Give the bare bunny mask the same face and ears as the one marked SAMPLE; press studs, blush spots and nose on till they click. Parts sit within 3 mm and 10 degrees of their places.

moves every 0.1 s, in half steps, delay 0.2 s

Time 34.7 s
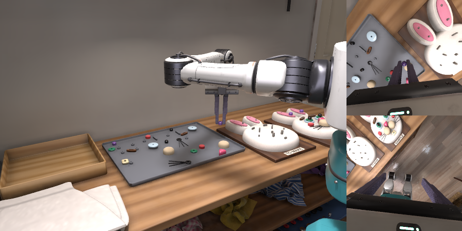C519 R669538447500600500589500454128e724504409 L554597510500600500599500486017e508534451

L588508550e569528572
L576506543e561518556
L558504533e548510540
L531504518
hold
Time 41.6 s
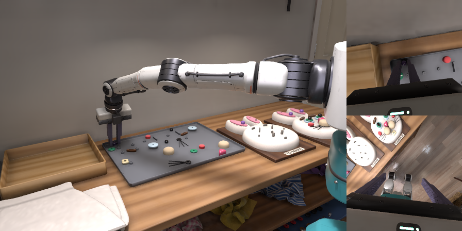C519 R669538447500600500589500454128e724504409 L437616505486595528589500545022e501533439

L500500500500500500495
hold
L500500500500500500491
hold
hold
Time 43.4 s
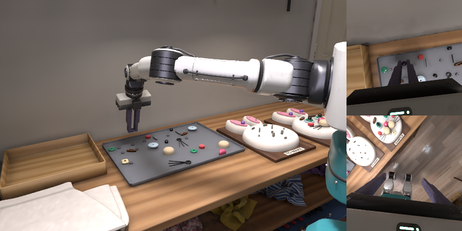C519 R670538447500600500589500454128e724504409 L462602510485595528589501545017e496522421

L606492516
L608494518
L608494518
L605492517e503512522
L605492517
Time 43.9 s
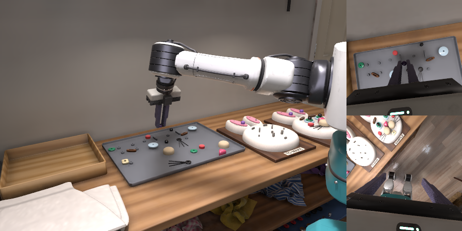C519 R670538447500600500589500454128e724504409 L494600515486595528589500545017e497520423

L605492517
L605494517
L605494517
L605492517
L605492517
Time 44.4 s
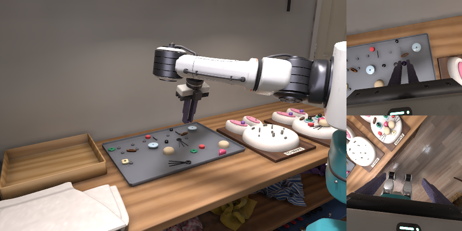C519 R670538447500600500589500454128e724504409 L521598519486595528589500545017e500525434

L605494517
L605496517
L606498519
L605502517
L605506517
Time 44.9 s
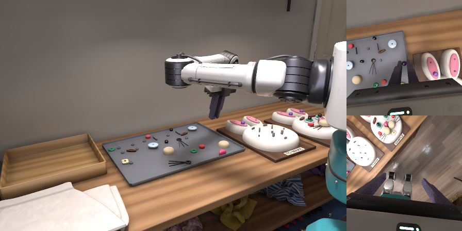C519 R669538447500600500589500454128e724504409 L550596524486595528589500545017e509535453

L605506517e567526566
L605506517
L605504517
L596506515
L578504513
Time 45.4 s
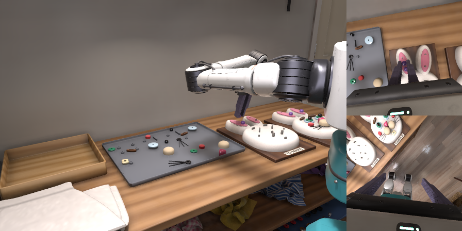C519 R670538447500600500589500454128e724504409 L582597529486595527589500545017e529543471

L552502509
L521500503
hold
L500500500
hold
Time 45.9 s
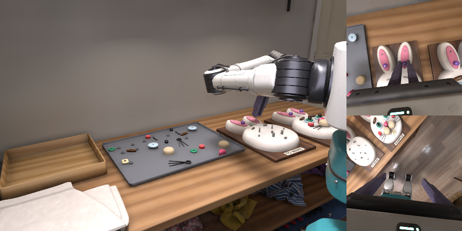C519 R669538447500600500589500454128e724504409 L594598531486595528589500545017e539545476

L500504500
L498512501
L498516501
L498514501
L500514500
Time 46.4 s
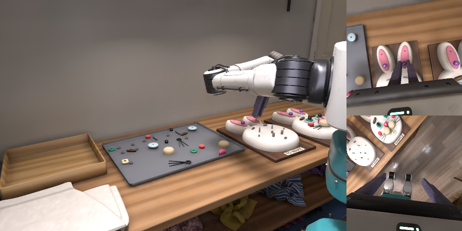C519 R669538447500600500589500454128e725504409 L594600532486595528589500545017e538546476

L500514500
L500514500
L500514500
L500512500
hold
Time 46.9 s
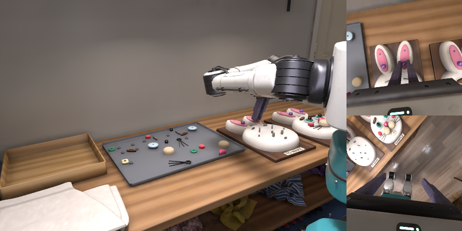C519 R670538447500600500589500454128e725504409 L594603532486595528589500545017e538547476

hold
L500506500
L500502500498500501515
L500502500498500501508
hold
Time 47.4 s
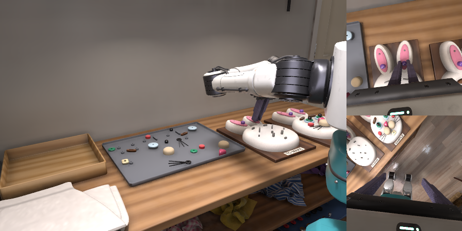C519 R669538447500600500589500454128e725504409 L594603532486595528589500545017e538547476

hold
hold
hold
hold
hold
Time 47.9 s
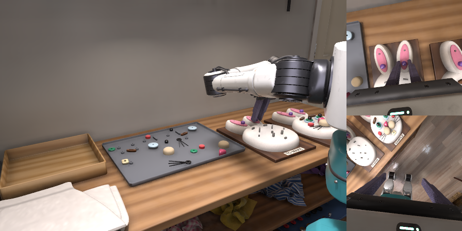C519 R670538447500600500589500454128e725504409 L594604532486595527589500545025e539547476

L490474499498508501500
L476452499495516503500
L443460497491528504500
L410482498484542506500
L392496497483548507500
L392502497484548506500
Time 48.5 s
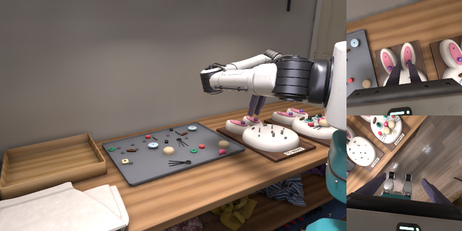C519 R670538447500600500589500454128e725504409 L581596531488597523597506525025e530542471

L392504497485548503500
L391504498485548503503
L392506497485550503500
L394510496487550502500
L394518496487550502500
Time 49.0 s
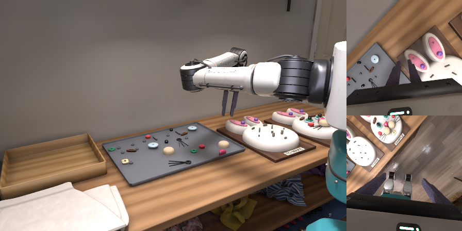C519 R669538447500600500589500454128e725504409 L554597530493599514598509483025e514537459

L395528497488550501495
L397534496488550501500
L400534497489548498500
L414530497491542497505
L434524498494532499500
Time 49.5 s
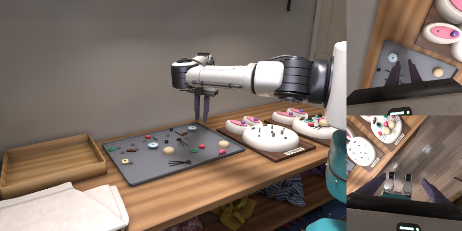C519 R669538447500600500589500454128e725504409 L525604529498600504579504439028e510536453

L464514500498518501500
hold
hold
hold
hold
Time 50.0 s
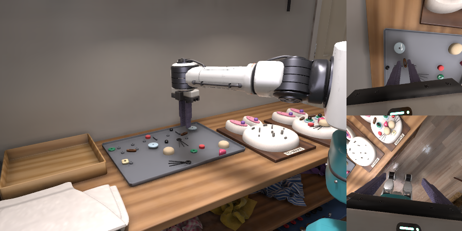C519 R670538447500600500589500454128e725504409 L514608529500600500566500425023e510536454

hold
L497516495
L494534492
L496536493
L498528497500500500494
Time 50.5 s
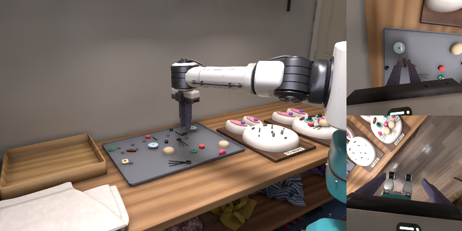C519 R669538447500600500589500454128e725504409 L513613528500600500566500425023e509536453

L500518500
L501512502
L500506500500500500504
hold
hold
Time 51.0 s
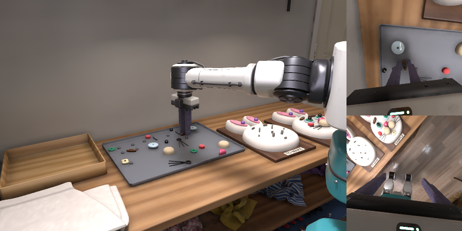C519 R669538447500600500589500454128e725504409 L513616528500600500566500425017e510537453

L500500500500500500495
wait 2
L500500500500500500505
hold
L500500500500500500515
L500500500500500500494
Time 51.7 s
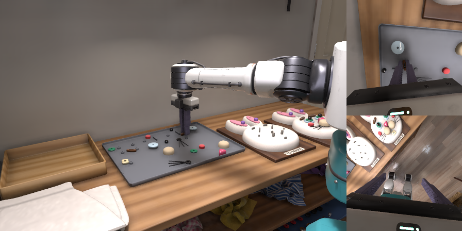C519 R669538447500600500589500454128e725504409 L513616528500600500566500425013e510537453

L500500500500500500472
hold
hold
hold
hold
hold
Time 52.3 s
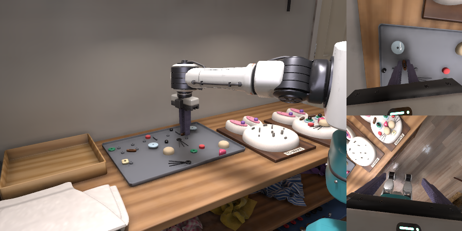C519 R670538447500600500589500454128e725504409 L513616528500600500566500425011e510537453

hold
L500472500
L506446498
L535438491
L569446485
L589458479
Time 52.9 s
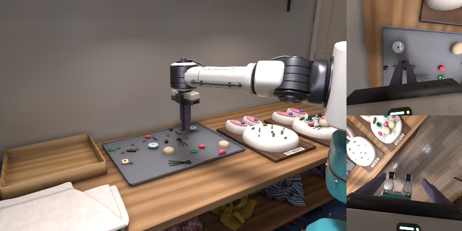C519 R669538447500600500589500454128e725504409 L516607527500600501566500425012e508535452

L597470476
L600476477
L600480477
L602486476
L603492475e523508531
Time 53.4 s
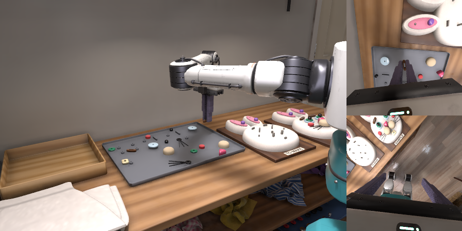C519 R669538447500600500589500454128e724504409 L545598520500600501566501425012e509535453

L603500478e525506531
L603504478e534514537
L602508476e536518536
L599508475
L585504480
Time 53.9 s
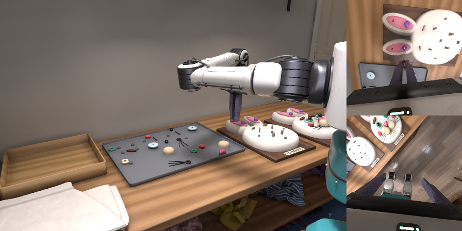C519 R670538447500600500589500454128e724504409 L571598514500600500566501425012e517539462

L565504486
L535502491
hold
L500500500
hold
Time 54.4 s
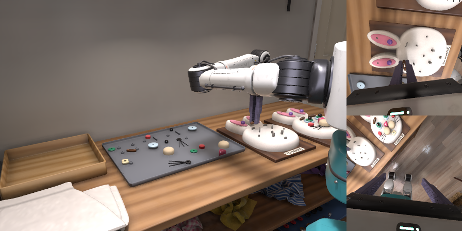C519 R670538447500600500589500454128e724504409 L585599511500600501566500425012e524541468

hold
hold
L500514500
L500526500
L500524500
L503516501
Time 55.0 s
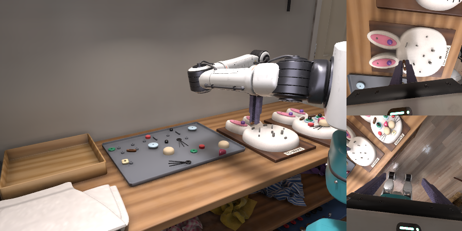C519 R670538447500600500589500454128e724504409 L585601511500600500566500425012e524542468

L500514500
L500516500
hold
hold
L500502500500500500515
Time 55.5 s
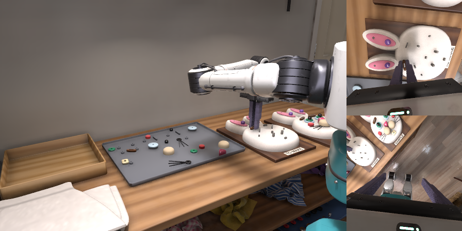C519 R669538447500600500589500454128e724504409 L585606511500600500566500425012e524543467

L500502500500500500509
hold
hold
hold
hold
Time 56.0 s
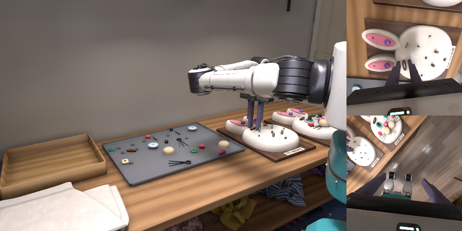C519 R670538447500600500589500454128e724504409 L585606511500600500566500425027e524543467

hold
hold
L497472499500502500500
L487446499500504500500
L451452492500510500500
L412474484498516501500
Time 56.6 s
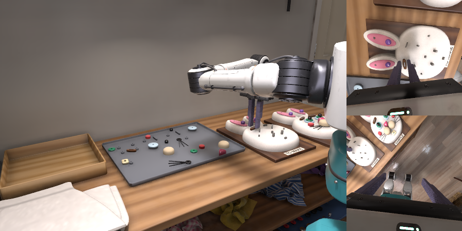C519 R670538447500600500589500454128e724504409 L583599511500600501564500423021e524541467

L394490481500520500500
L391502481500520500500
L392508482498520501500
L392508482498520501500
L391510481500520500500
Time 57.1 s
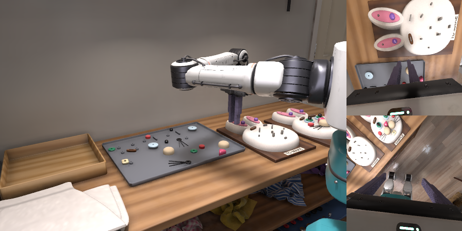C519 R669538447500600500589500454128e725504409 L554598506500600500548500413021e507533450

L391512481500520500500
L391512481500520500500e474472436
L391512481500520500500e480478441
L392510482500520500500e485482448
L391510481498520501504
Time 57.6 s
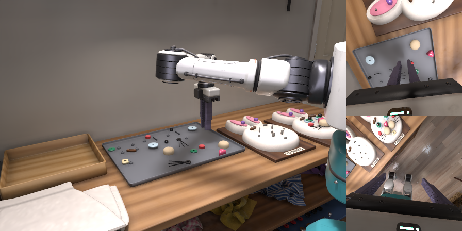C519 R670538447500600500589500454128e724504409 L524601500500600500531500405021e499524431

L392512482498520501500
L391512481499520503500
L391510481501520502497
L392510482501520502500
L392512482501520502500
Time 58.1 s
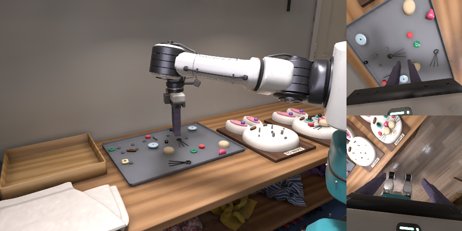C519 R670538447500600500589500454128e725504409 L497603495500600500514500401025e497520422

L391512481500520500500e498514497
L391512481500520500500
L395512483501520502500
L409510486499518503500
L430506489499514503500
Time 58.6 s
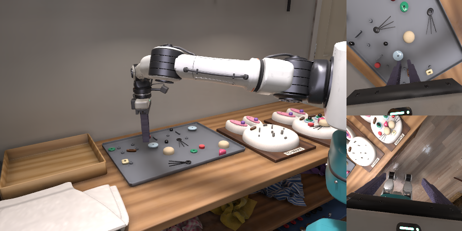C519 R669538447500600500589500454128e725504409 L467607490501600500495500400022e496523423

L463504495499508503500
hold
L500500500
hold
hold
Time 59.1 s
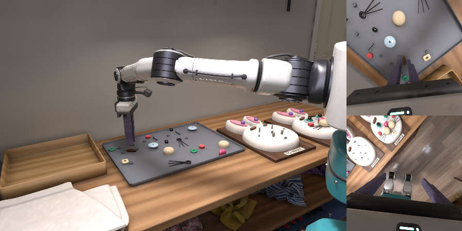C519 R670538447500600500589500454128e725504409 L457608488500600500489500401022e497525426

hold
L500518500
L500536500
L499538503
L498528501502500499495
L500518500
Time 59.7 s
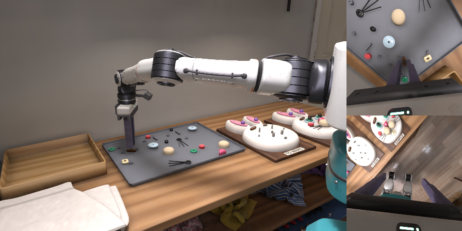C519 R669538447500600500589500454128e724504409 L457614488500600500489500401022e497526428

L500510500
L500506500498502501505
hold
L500500500500500500500
L500498500500500500495
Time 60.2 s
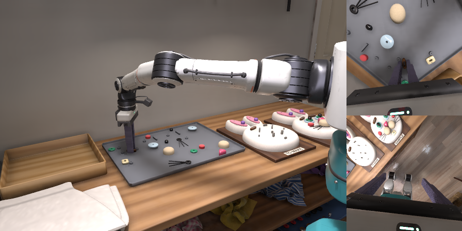C519 R670538447500600500589500454128e724504409 L457616488500600500488500401017e498527429

hold
hold
L500502500500500500494
L500502500500500500494
L500500500500500500494
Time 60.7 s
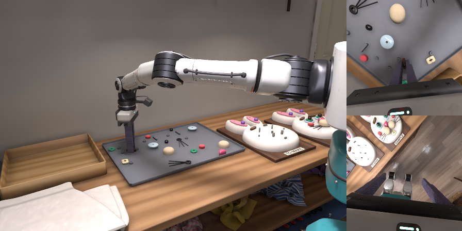C519 R670538447500600500589500454128e724504409 L457616488500600500488500401012e498527429

hold
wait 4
L500472500
L507446500500498500500
L539444505502496499500
L575456515502494499500e493484464
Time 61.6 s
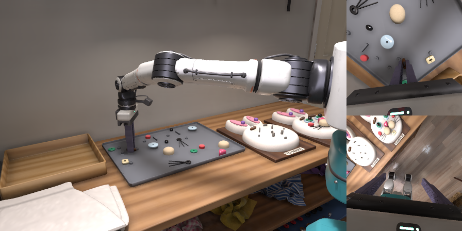C519 R669538447500600500589500454128e724504409 L458610488500600500489500401012e497525427

L594472519500494500500
L601484522499492498500
L603492521499492498500
L604492522499494498500
L604492522501494497500
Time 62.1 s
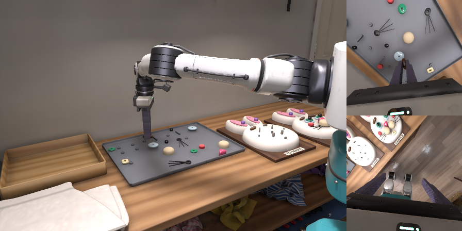C519 R670538447500600500589500454128e724504409 L479603493499600500495500400012e496521421

L604492520501492497500
L604492520499492498500
L603490521499494498500
L603492521499494498500
L603492521501492497500
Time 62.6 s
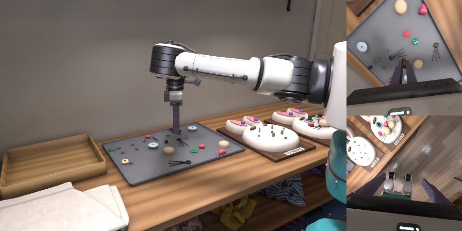C519 R669538447500600500589500454128e724504409 L508601499499600500501500400012e498522426

L604490522502492499500
L603490521500494500500
L603492521500494500500
L604492522499492498500
L604494522500492500500
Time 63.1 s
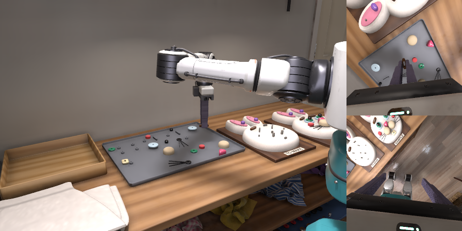C519 R670538447500600500589500454128e724504409 L537598505500600500508500400012e502528440

L603496521500494500500
L603500521502494499500e550532568
L603504521502494499500e555526565
L603504521500494500500e561524563
L604506520499492498500
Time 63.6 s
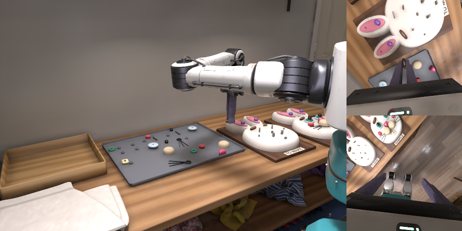C519 R669538447500600500589500454128e724504409 L568598512500600500515500401012e515538459

L604506522502492499500
L600506520502494499500
L585504516502494499500
L565502515
L536502507500498500500
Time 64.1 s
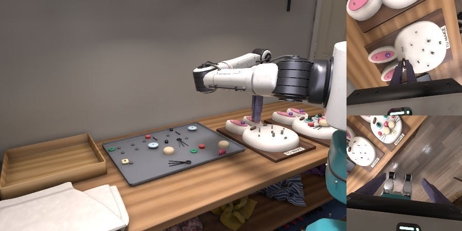C519 R670538447500600500589500454128e724504409 L595599517500600500522500402012e535543474

L511502502
L500500500502500499500
hold
hold
L500514500
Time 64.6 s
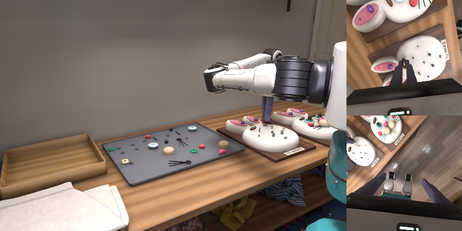C519 R669538447500600500589500454128e724504409 L600599518500600500523500403012e538544476

L500526500
L500524500
L500516500
L500514500
L500516500
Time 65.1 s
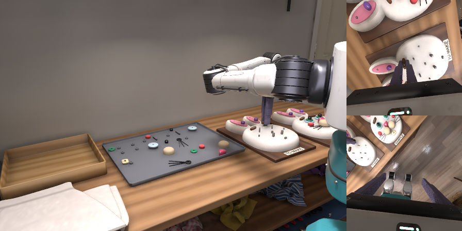C519 R669538447500600500589500454128e724504409 L600603518500600500523500403012e538546476

hold
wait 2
L500500500500500500514
L500500500500500500509
hold
hold
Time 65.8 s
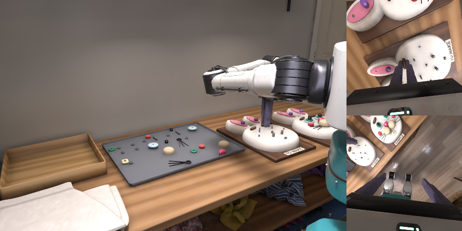C519 R670538447500600500589500454128e724504409 L600606518500600500523500403012e538546476

hold
hold
hold
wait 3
L498476501
L492454503500500500504
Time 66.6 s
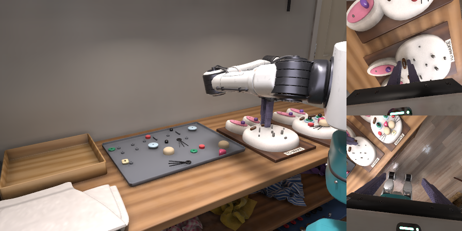C519 R669538447500600500589500454128e724504409 L600606518500600500523500403021e538546476

L463452510
L431464519500500500508
L412482527
L406496529498500501512
L405502527
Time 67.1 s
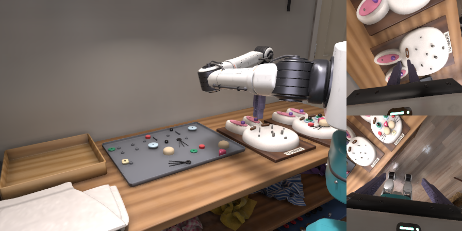C519 R669538447500600500589500454128e724504409 L587596522500600501523501403029e531542473

L405504527500500500504
L405504527
L406502529500500500505
L406502529
L406504529501500502504
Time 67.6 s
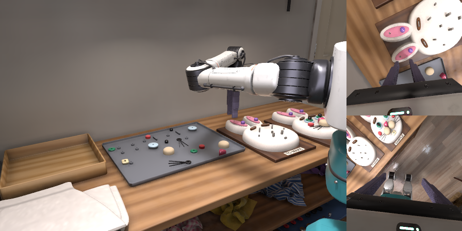C519 R669538447500600500589500454128e724504409 L560597529501600500523499403042e522539466

L406510529
L408516527501500502504
L410530526
L417542524
L434540520
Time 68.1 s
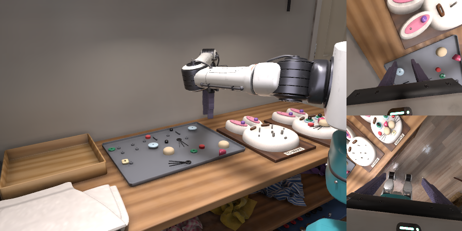C519 R670538447500600500589500454128e724504409 L534601537500600500523500403050e519539464

L451530516
L475518509
L492506503501500502505
hold
hold
